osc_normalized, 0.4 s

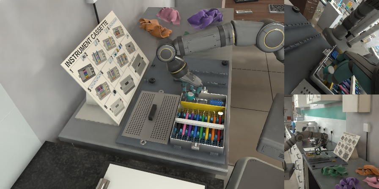R 443 188 52, 10 3 -99, -95 -28 -10, 13, tips 13 21 104, 12 57 106, 6 38 52. Base. Camera 189 779 642, 48 -57 -67, -82 -56 -11

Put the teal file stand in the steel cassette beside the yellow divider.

[-0.001, -0.001, -0.039, 0.000, 0.000, 0.000, 1.00, 0.000, 0.000, 0.000, 0.000, 0.000, 0.000, 0.000, 0.000, 0.000, 0.000, 0.000, 0.000]
